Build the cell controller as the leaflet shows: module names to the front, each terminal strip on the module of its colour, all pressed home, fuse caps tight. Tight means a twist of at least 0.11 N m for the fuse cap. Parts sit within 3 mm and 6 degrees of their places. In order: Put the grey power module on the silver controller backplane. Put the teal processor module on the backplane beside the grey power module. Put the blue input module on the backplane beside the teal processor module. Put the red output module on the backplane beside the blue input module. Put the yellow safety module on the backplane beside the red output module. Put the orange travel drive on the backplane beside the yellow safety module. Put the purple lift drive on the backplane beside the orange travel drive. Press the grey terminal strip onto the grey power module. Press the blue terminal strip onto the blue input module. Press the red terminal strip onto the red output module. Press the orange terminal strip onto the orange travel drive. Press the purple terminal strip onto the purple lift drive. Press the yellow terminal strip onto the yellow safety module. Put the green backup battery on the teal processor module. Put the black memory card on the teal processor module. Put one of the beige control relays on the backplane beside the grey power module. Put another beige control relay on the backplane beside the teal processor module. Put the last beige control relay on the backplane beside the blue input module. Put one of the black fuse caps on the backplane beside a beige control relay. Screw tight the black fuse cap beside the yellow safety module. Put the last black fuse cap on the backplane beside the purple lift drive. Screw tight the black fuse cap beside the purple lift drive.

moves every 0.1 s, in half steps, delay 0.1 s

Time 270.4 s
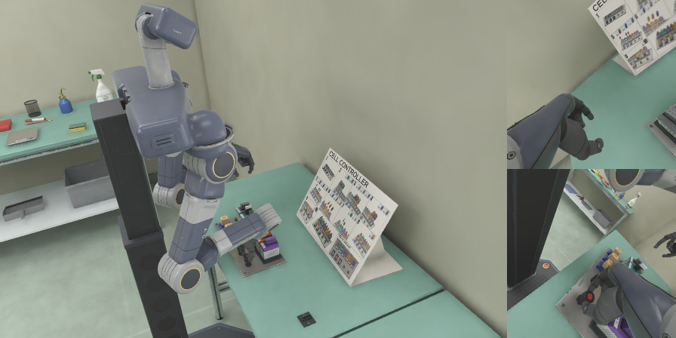C529 R472734522500600500440500580011t516529624i515566625m507545563r490542557l478541552e436682452 L470710622500600500405500469024t515481624i515427625m507457574r490460566l479461559e410688555

Rt493497500i507503500m500500503l501499502
Rt488502500i512498500r500500502
Rt486506500i514493500m500500502l501500502
Rt491508500i509492500r500500502
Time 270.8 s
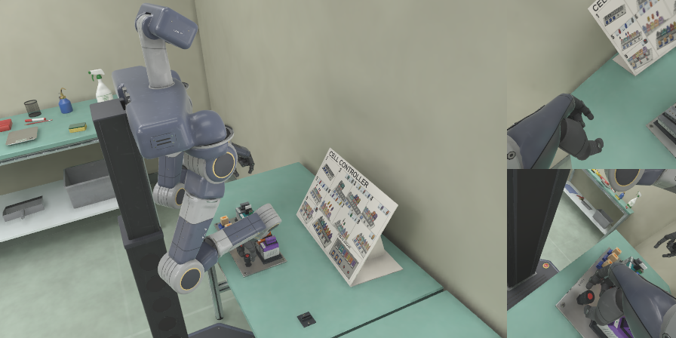C529 R473735522500600500439500580012t504528625i528566626m507545567r490541560l478540554e436682452 L470710622500600500405500469024t515481624i515427625m507457574r490460566l479461559e410688555

Rt498509500i501492499m500500502
Rt506511499i495490498
Rt509511499i494489497
Rt509507500i495492498
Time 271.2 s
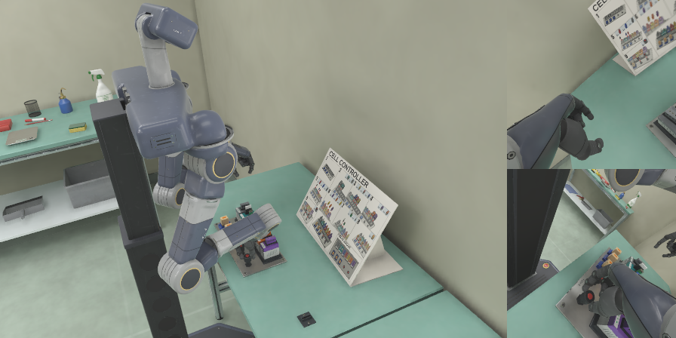C529 R473735522500600500439500580000t502536624i529559625m507544568r490541561l479540555e436682452 L470710622500600500405500469024t515481624i515427625m507457574r490460566l479461559e410688555

Rt509506499r500500501l500500501
Rt510506498i494493497
Rt511507498i494493497
Rt512508497i494493496m500500501
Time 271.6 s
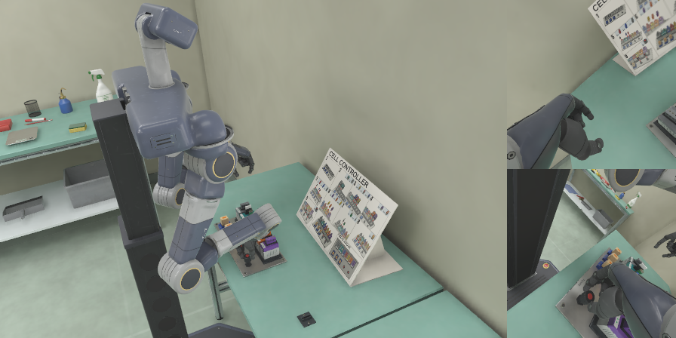C529 R472735522500600500439500580005t505533625i525561626m507545568r490541562l478540556e436683452 L470710622500600500405500469024t515481624i515427625m507457574r490460566l479461559e410688555

Rt512509497i494492496
Rt511510497i494491497
Rt510511497i495490497
hold
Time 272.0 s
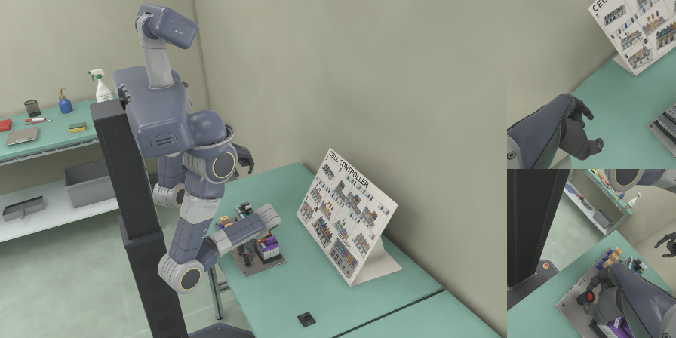C529 R472735522500600500439500580010t513530625i518565626m507544569r490541562l478540556e436683452 L470710622500600500405500469024t515481624i515427625m507457574r490460566l479461559e410688555

Rt503499500i498501500
Rt502496499i499504500
Rt501495500i500504500
Rt496497500i504503500
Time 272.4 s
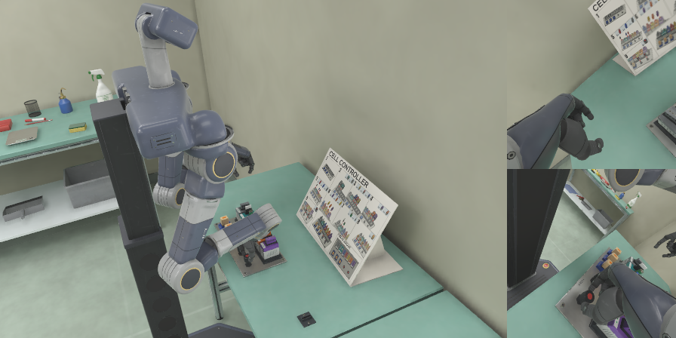C529 R473734522500600500439500580015t517527624i515568626m507545569r490541562l478540556e436683452 L470710622500600500405500469024t515481624i515427625m507457574r490460566l479461559e410688555

Rt489500500i510499500
Rt484505500i514495500
Rt486508500i513493500
Rt494509499i505492499
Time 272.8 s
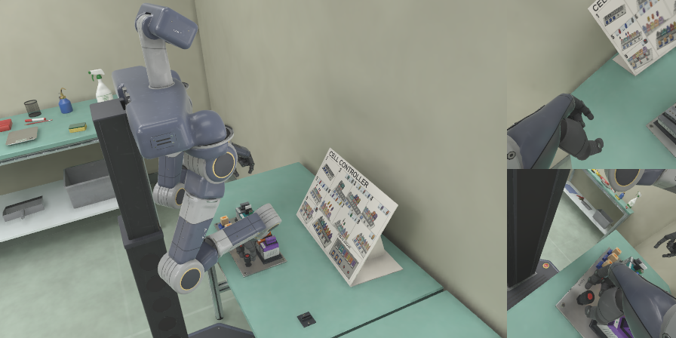C529 R473734522500600500439500580011t501529625i529565626m507545569r490541562l478540556e436682452 L470710622500600500405500469024t515481624i515427625m507457574r490460566l479461559e410688555

Rt504511499i498490498
Rt509512498i494488497
Rt510507500i494492498
hold
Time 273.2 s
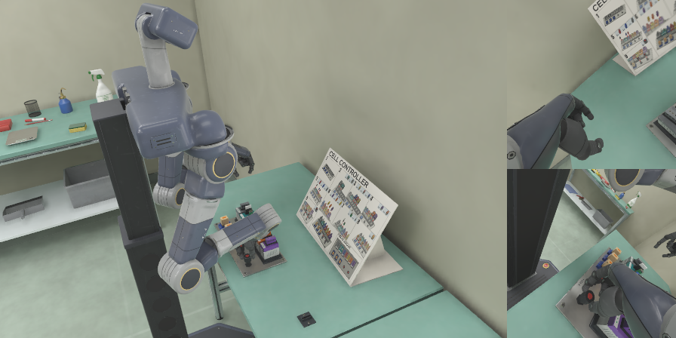C529 R473734522500600500439500580000t502536624i528558625m507545569r490541562l478540556e436683452 L470710622500600500405500469024t515481624i515427625m507457574r490460566l479461559e410688555

Rt510506499i495493497
Rt511507498i495493497
Rt511507498i494493497
Rt512508497i494492497
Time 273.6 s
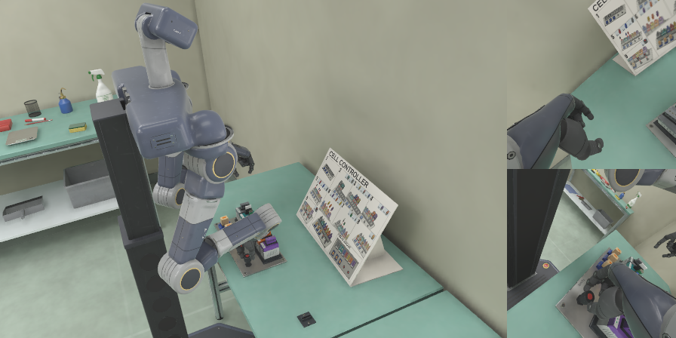C529 R472734522500600500439500580006t506533625i524562626m507545569r490541562l478540556e436683452 L470710622500600500405500469024t515481624i515427625m507457574r490460566l479461559e410688555

Rt512509497i494491497
Rt511511497i495490497
Rt509512497
Rt504500499i497501499
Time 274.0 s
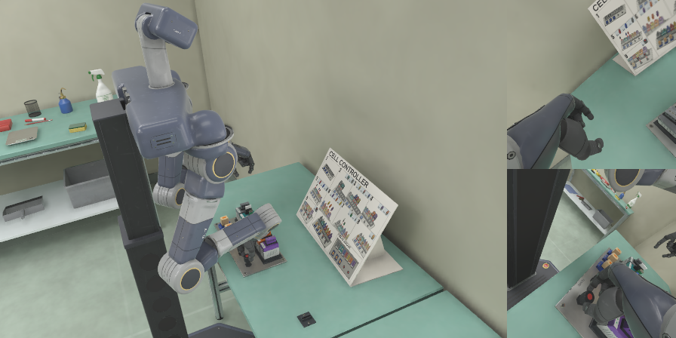C529 R473734523500600500439500580010t514530625i517564626m507545569r490541562l478540556e436683452 L470710622500600500405500469024t515481624i515427625m507457574r490460566l479461559e410688555

Rt503497499i498503499
Rt502496500i499505500
Rt499497500i501503500
Rt491499500i507501500
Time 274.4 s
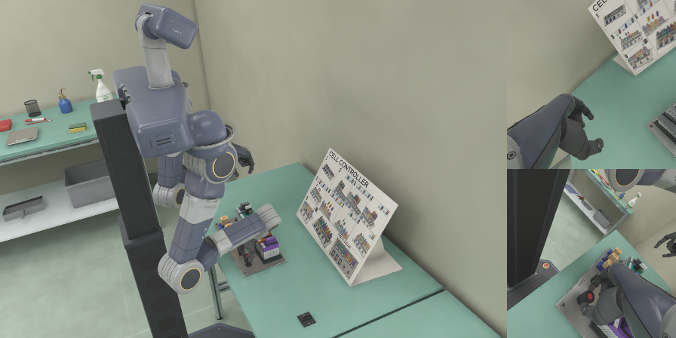C529 R472735522500600500439500580016t517526625i515569626m507545569r490541562l478540556e436682452 L470710622500600500405500469024t515481624i515427625m507457574r490460566l479461559e410688555

Rt485503500i513496500
Rt484507500i514493500
Rt491508500i509492500
Rt500510500i501491499
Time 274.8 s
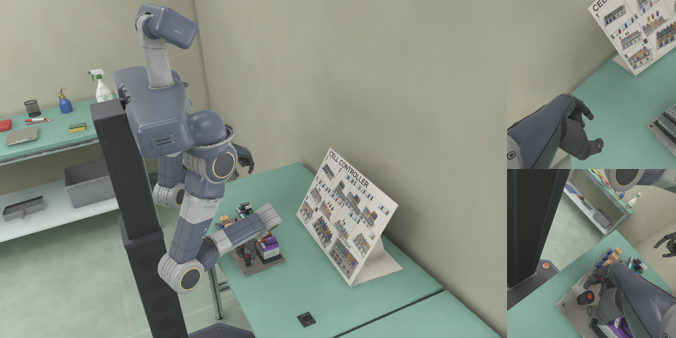C529 R473735522500600500439500580008t499531625i531563626m507545569r490541562l478540556e436682452 L470710622500600500405500469024t515481624i515427625m507457574r490460566l479461559e410688555

Rt508511499i495489498
Rt509511499i493489497
Rt510506499i495493497
Rt510506499i495494497
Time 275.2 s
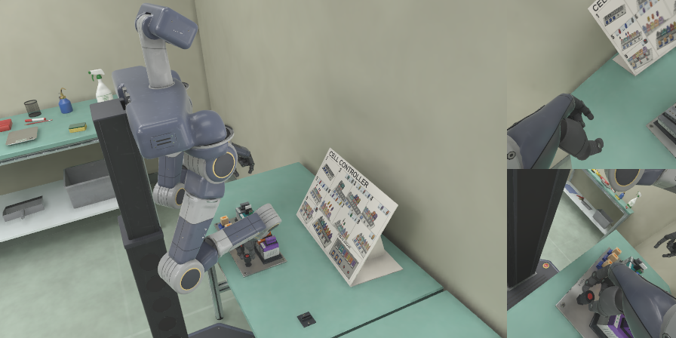C529 R473735522500600500439500580000t501536625i528558625m507545569r490541562l478540556e436682452 L470710622500600500405500469024t515481624i515427625m507457574r490460566l479461559e410688555

Rt511506498i495494497
Rt511507498i494493497
Rt512508498i494493497
R499500498t512509497i494492497
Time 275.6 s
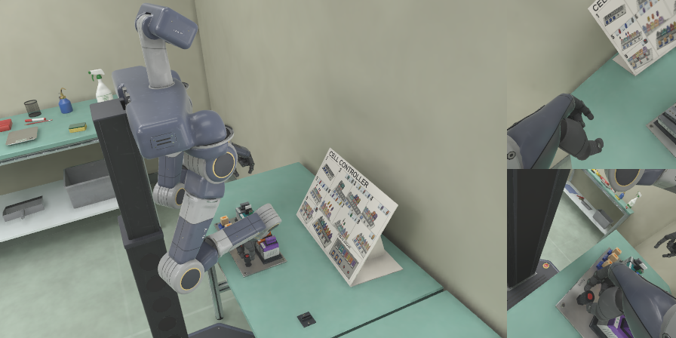C529 R472735522500600500439500580007t507532625i523562626m507545569r490541562l478540556e436683452 L470710622500600500405500469024t515481624i515427625m507457574r490460566l479461559e410688555

Rt511510497i494491497
Rt510511496
hold
Rt503499500i499502500
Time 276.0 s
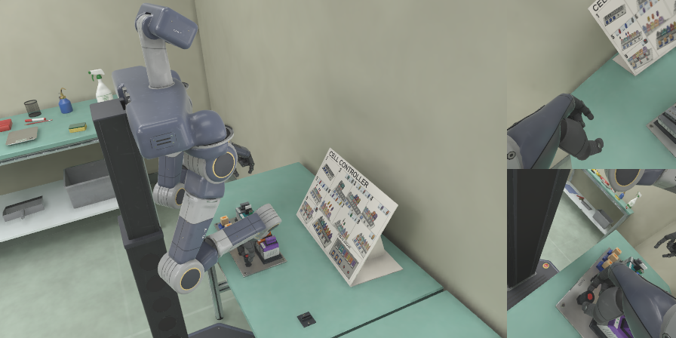C529 R472735522500600500439500580010t516530625i516565626m507545569r490541562l478540556e436682452 L470710622500600500405500469024t515481624i515427625m507457574r490460566l479461559e410688555

Rt502496500i499504500
Rt500496500i499504500
Rt494497500i504502500
Rt487501500i511499500
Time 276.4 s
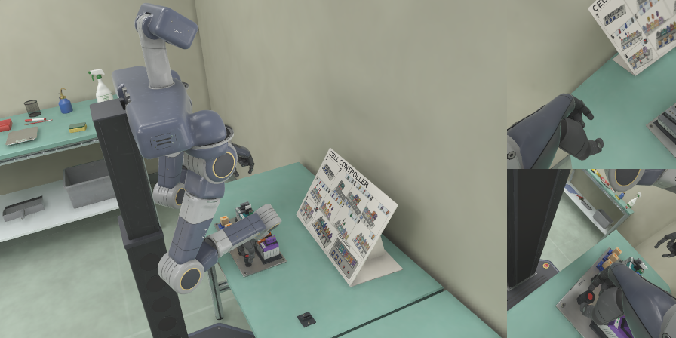C529 R472735522500600500439500580015t517526625i515569626m507545569r490541562l478540556e436682452 L470710622500600500405500469024t515481624i515427625m507457574r490460566l479461559e410688555

Rt484506500i515494500
Rt488508499i511492499
Rt496509499i504492499
Rt505510499i497490498
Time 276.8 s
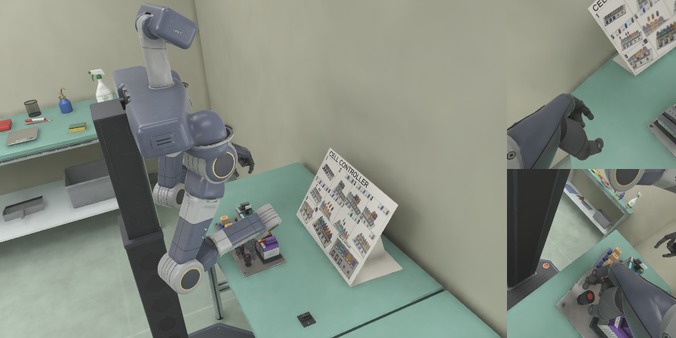C529 R472735522500600500439500580005t500533624i531561625m507545569r490541562l478540556e436682452 L470710622500600500405500469024t515481624i515427625m507457574r490460566l479461559e410688555

Rt509511499i494489497
Rt510507500i495493498
Ri495494498
Rt509505499i495494498
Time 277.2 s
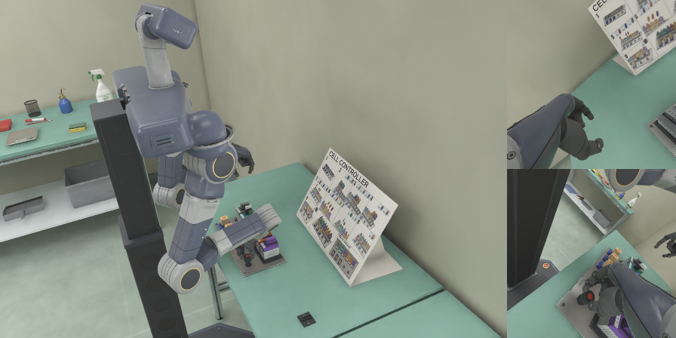C529 R472735522500600500439500580001t504536625i527559625m507545569r490541562l478540556e436682452 L470710622500600500405500469024t515481624i515427625m507457574r490460566l479461559e410688555

Rt510506498i495494497
Rt510506498i494493497
Rt511508497i494493497
Rt511509497i494492497
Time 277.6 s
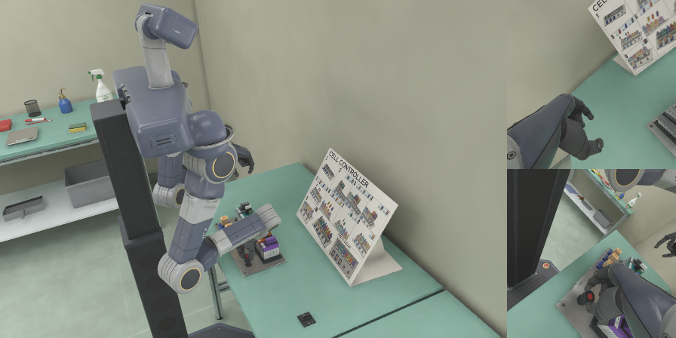C529 R472735522500600500439500580007t508532625i522563626m507545569r490541562l478540556e436682452 L470710622500600500405500469024t515481624i515427625m507457574r490460566l479461559e410688555

Rt510510497i495490497
Rt509511497
Rt504499500i497501500
Rt502496500i499503500
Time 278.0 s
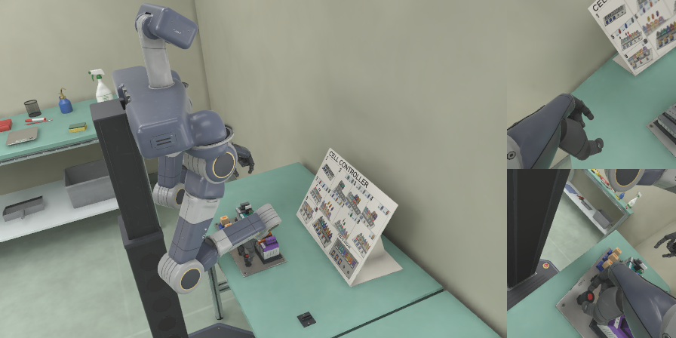C529 R472735522500600500439500580010t516530625i515565626m507545569r490541562l478540556e436682452 L470710622500600500405500469024t515481624i515427625m507457574r490460566l479461559e410688555

Rt501495499i499504499
Rt497497499i502503499
Rt490500500i509500500
Rt485504500i514496500
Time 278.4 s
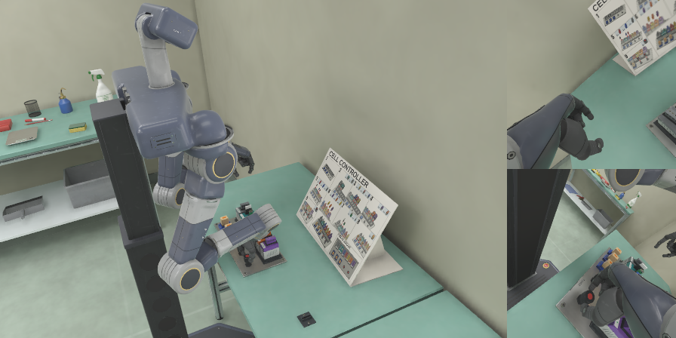C529 R472735522500600500439500580016t513526624i518569625m507545569r490541562l478540556e436682452 L470710622500600500405500469024t515481624i515427625m507457574r490460566l479461559e410688555

Rt485507500i513493500
Rt493508500i507492500
Rt501510500i499491499
Rt508512499i494489498
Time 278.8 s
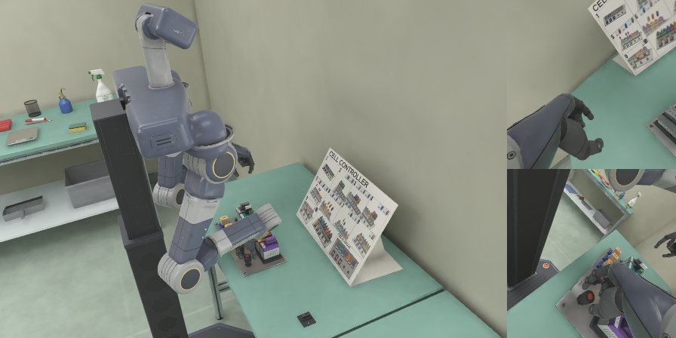C529 R472735522500600500439500580003t500534625i530560625m507545569r490541562l478540556e436682452 L470710622500600500405500469024t515481624i515427625m507457574r490460566l479461559e410688555

Rt509511499i494490497
Rt510507499i496493498
Rt510506499i496493497
Rt511506498i495494497
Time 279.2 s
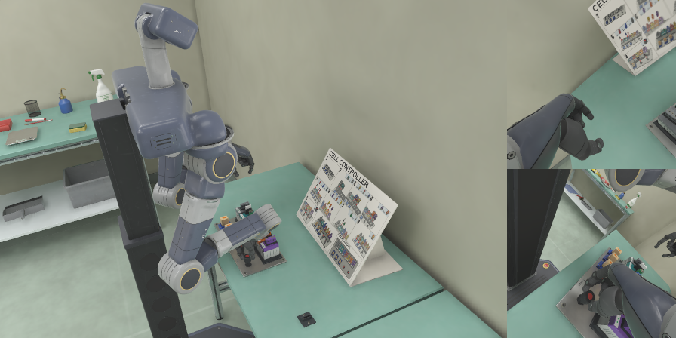C529 R472735522500600500439500580002t503535625i527559625m507545569r490541562l478540556e436682452 L470710622500600500405500469024t515481624i515427625m507457574r490460566l479461559e410688555

Rt511507498i493494497
Rt512508497i493493497
Rt512509497i494492497
Rt511511497i495490497
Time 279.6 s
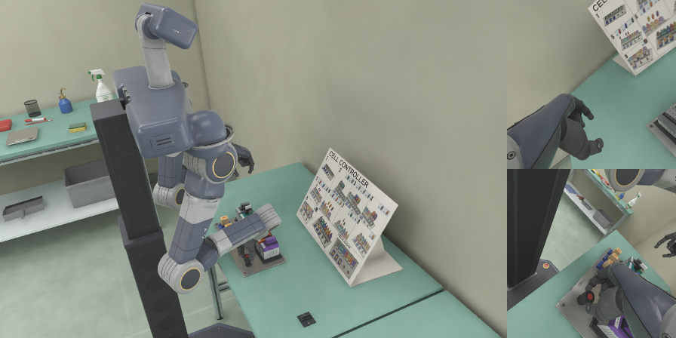C529 R472735522500600500439500580009t510531625i520564626m507545569r490541562l478540556e436682452 L470710622500600500405500469024t515481624i515427625m507457574r490460566l479461559e410688555

hold
R499500498t507512496
Rt503498500i499502500
Rt502495500i499505500
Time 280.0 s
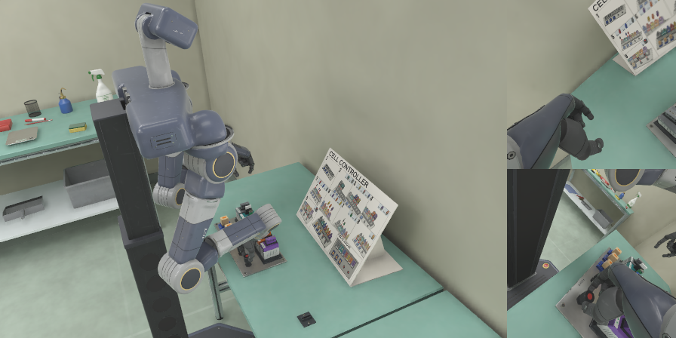C529 R472735523500600500439500580011t516529625i516565626m507545569r490541562l478540556e436683452 L470710622500600500405500469024t515481624i515427625m507457574r490460566l479461559e410688555

Rt500496500
Rt493498500i506502500
Rt486502500i512498500
Rt484506499i515494499
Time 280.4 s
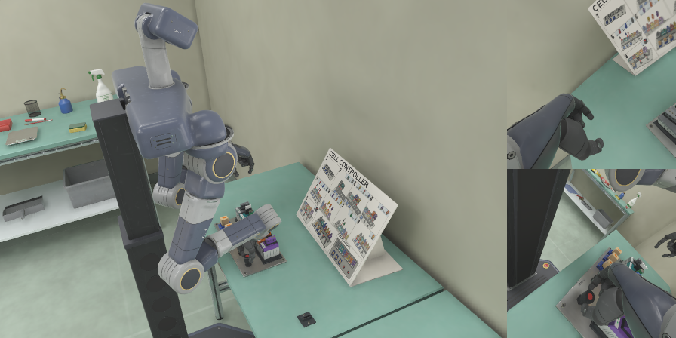C529 R472735522500600500439500580016t510526625i522569626m507545569r490541562l478540556e436682452 L470710622500600500405500469024t515481624i515427625m507457574r490460566l479461559e410688555

Rt489508499i510492499
Rt498509500i502491499
Rt506511499i496489498
Rt509512499i493489497
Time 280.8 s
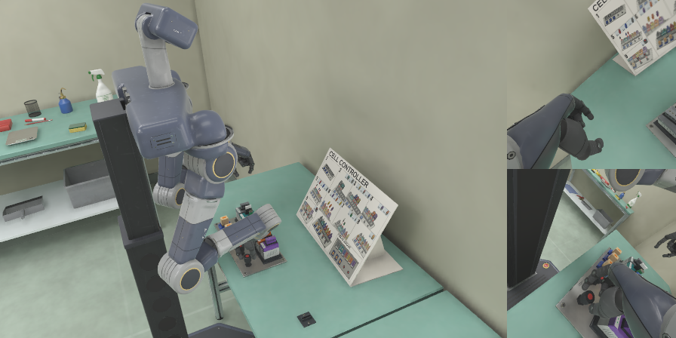C529 R472735522500600500439500580001t501535625i529558625m507545569r490541562l478540556e436682452 L470710622500600500405500469024t515481624i515427625m507457574r490460566l479461559e410688555

Rt510507499i495493498
hold
Rt510506499i495494498
Rt511507498i494493497
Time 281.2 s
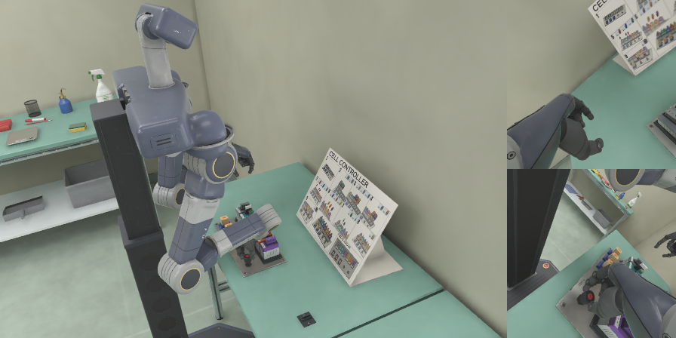C529 R472735522500600500439500580003t504534625i527559625m507545569r490541562l478540556e436682452 L470710622500600500405500469024t515481624i515427625m507457574r490460566l479461559e410688555

Rt512508498i494493497
Rt512509497i494492497
Rt511511497i494491497
Rt510512496
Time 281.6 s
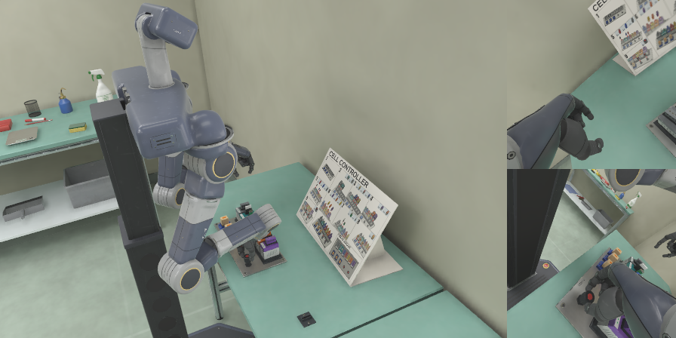C529 R472735522500600500439500580009t511530625i519564626m507545569r490541562l478540556e436682452 L470710622500600500405500469024t515481624i515427625m507457574r490460566l479461559e410688555

Rt508512496
Rt503499499i498501499
Rt502496500i498504500
Rt501496500i498505500
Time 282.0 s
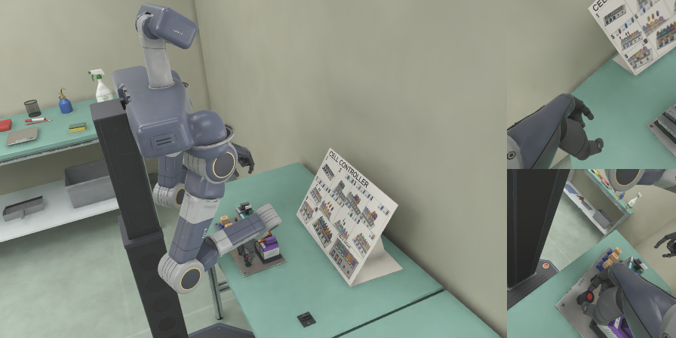C529 R472735522500600500439500580013t516528624i515566625m507545569r490541562l478540556e436682452 L470710622500600500405500469024t515481624i515427625m507457574r490460566l479461559e410688555

R499500498t496497500i503503500
Rt489501500i510500500
Rt485505500i515495500
Rt486508500i513493500
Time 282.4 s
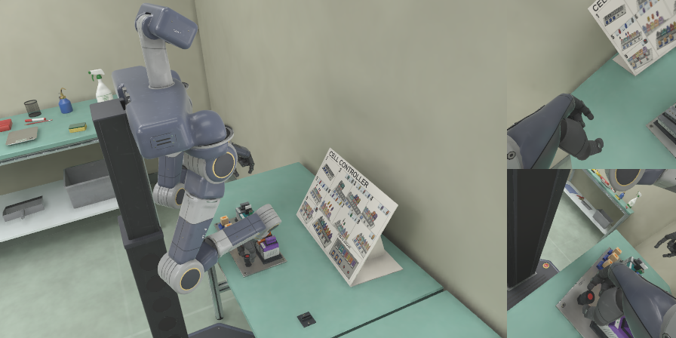C529 R472735522500600500439500580014t506527625i525567626m507545569r490541562l478540556e436682452 L470710622500600500405500469024t515481624i515427625m507457574r490460566l479461559e410688555

Rt494509499i505492499
Rt503510499i498490498
Rt509511498i494489497
Rt511507500i495492498
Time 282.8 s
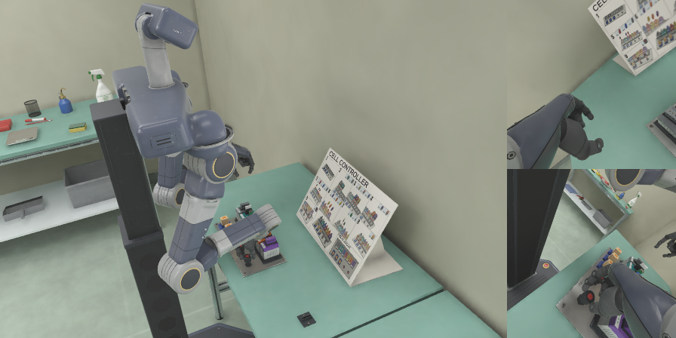C529 R472735522500600500440500580000t501536624i529558625m507545569r490541562l478540556e436682452 L470710622500600500405500469024t515481624i515427625m507457574r490460566l479461559e410688555

Ri495493498
Rt510506499
Rt510507498i494493497
Rt512507498i494493497
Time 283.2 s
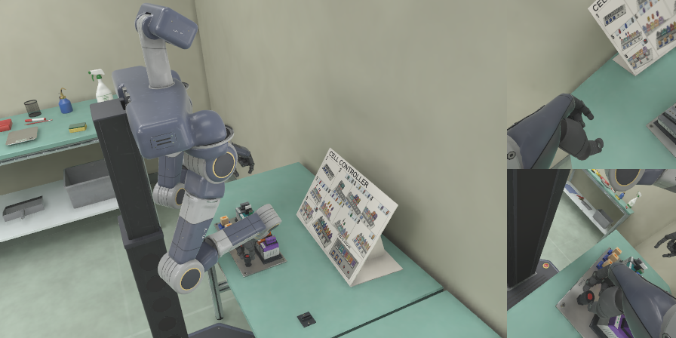C529 R472735522500600500439500580003t503534625i527560625m507545569r490541562l478540556e436682452 L470710622500600500405500469024t515481624i515427625m507457574r490460566l479461559e410688555

Rt512508497i493493496
Rt512510497i494492497
Rt511511497i495491497
Rt509512496
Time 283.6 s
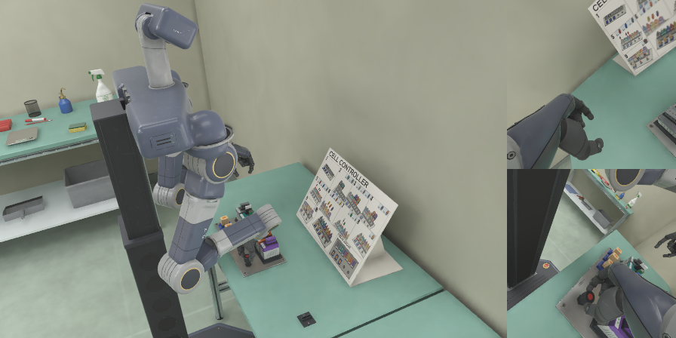C529 R472735522500600500439500580010t512530625i517564625m507545569r490541562l478540556e436682452 L470710622500600500405500469024t515481624i515427625m507457574r490460566l479461559e410688555

Rt504500500i497500500
Rt503497500i499503500
Rt502496500i499505500
Rt499497499i501503499
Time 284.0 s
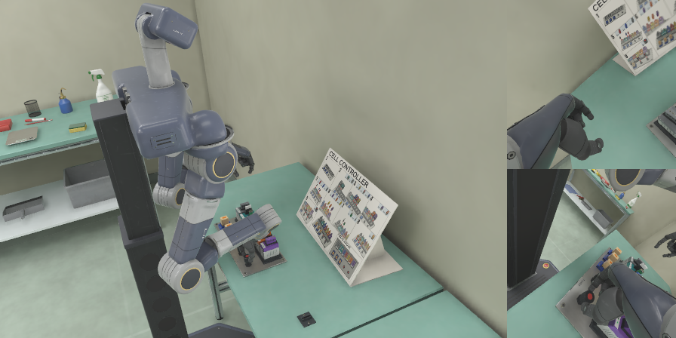C529 R472735522500600500439500580014t517527625i515568626m507545569r490541562l478540556e436682452 L470710622500600500405500469024t515481624i515427625m507457574r490460566l479461559e410688555

Rt491499500i507501500
Rt485503500i513497500
Rt485507500i515493500
Rt491508500i509492500
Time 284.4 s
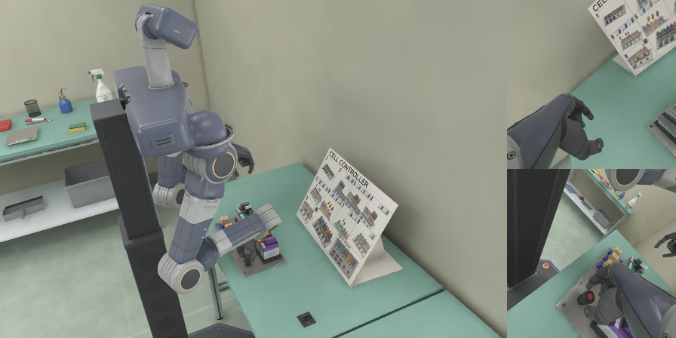C529 R472735522500600500439500580014t505527625i525567626m507545569r490541562l478540556e436682452 L470710622500600500405500469024t515481624i515427625m507457574r490460566l479461559e410688555

Rt500510499i501491499
Rt507511499i494489498
Rt509511499i493489497
Rt510507500i495493498
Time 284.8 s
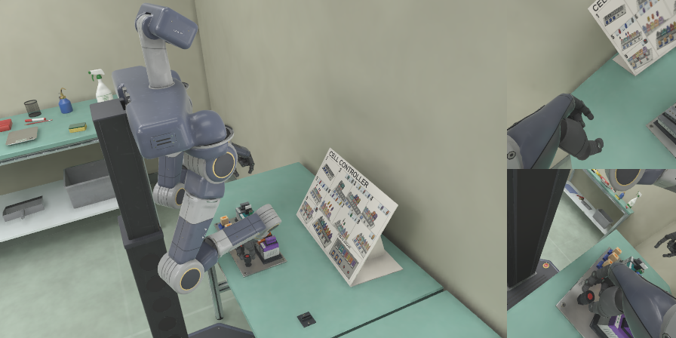C529 R472735522500600500439500580000t501536624i528558625m507545569r490541562l478540556e436682452 L470710622500600500405500469024t515481624i515427625m507457574r490460566l479461559e410688555

Rt510506499
Rt511507498i495494497
Rt511507498i494494497
Rt512508497i494493496
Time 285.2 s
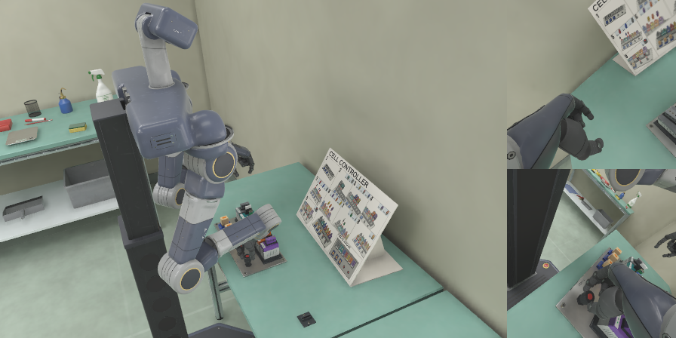C529 R472735522500600500439500580004t504533625i526560626m507545569r490541562l478540556e436682452 L470710622500600500405500469024t515481624i515427625m507457574r490460566l479461559e410688555

Rt512509497i494492497
Rt511510497i494491497
Rt510511497
hold
